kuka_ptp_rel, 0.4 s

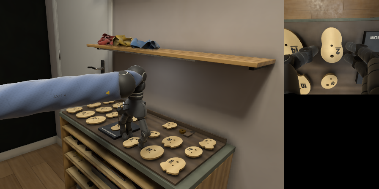R joints 29 10 28 68 -33 -98 -67, 834 -563 34, 2 0 -100, 34 94 1, 63, tips 0 -43 176, 15 42 178, -15 42 178. Torso joints 946. Base. Camera 199 -949 441, 84 47 -28, 50 -86 4

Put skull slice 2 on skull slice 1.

GRIP(51.5)
SET_thumb({thumb_x 0.0, thumb_y 6.8, thumb_z 0.0})
SET_index({index_x 0.0, index_y -6.3, index_z -0.1})
SET_middle({middle_x 0.0, middle_y -6.2, middle_z 0.0})
